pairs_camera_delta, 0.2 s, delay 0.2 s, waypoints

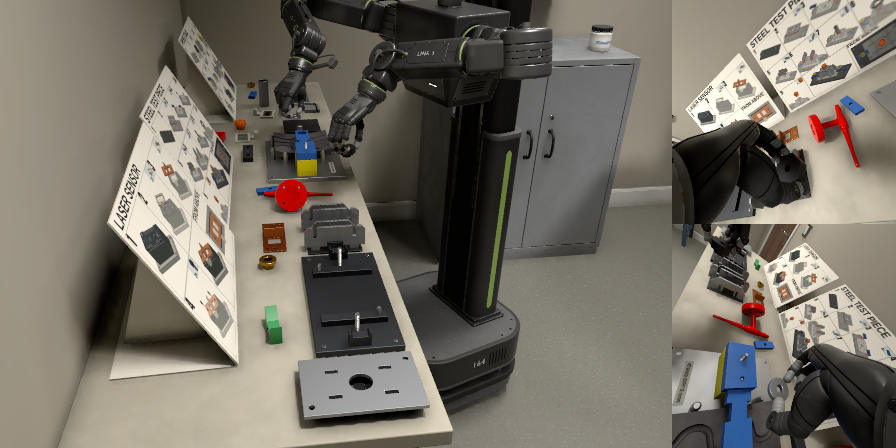R -110 -278 1619, 0 88 47, -53 40 -75, 12, tips 14 22 91, 14 56 92, 5 37 56, -8 35 50, -18 34 45. L 23 -172 1375, 0 89 46, 88 -22 41, 33, tips 13 -16 104, 17 -62 105, 4 -61 105, -10 -55 102, -24 -57 92. Base. Camera 644, 0 -88 -47

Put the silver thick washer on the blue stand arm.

R: position x=+17 y=+22 z=-30 rotation rx=-0.4 ry=+0.3 rz=+0.0 grip=-12 thumb thumb_x=+0 thumb_y=+2 thumb_z=-1 index index_x=+0 index_y=-4 index_z=-1 middle middle_x=+0 middle_y=+0 middle_z=+0 ring ring_x=+0 ring_y=+0 ring_z=+1 little little_x=+0 little_y=+0 little_z=+0 | L: position x=+0 y=+0 z=+1 rotation rx=-0.1 ry=+0.4 rz=+0.1 grip=-14 thumb thumb_x=+1 thumb_y=-20 thumb_z=-5 index index_x=+0 index_y=+13 index_z=-3 middle middle_x=+0 middle_y=+7 middle_z=-2 ring ring_x=+0 ring_y=+0 ring_z=+0 little little_x=+0 little_y=+0 little_z=+0 | base forward=+0 left=+0 turn_left=+0.0
